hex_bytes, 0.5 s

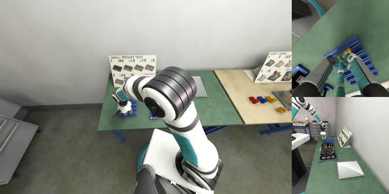R -153 736 318, 0 100 0, -4 0 100, 1, tips 0 -1 145, 10 -2 148, 6 11 146, -6 11 145, -10 -2 149. Base. Camera 799, 0 85 53, 100 0 0

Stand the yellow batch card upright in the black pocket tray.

79B7F6475800800800E54800800800800800800800800800800800800800800800800800800
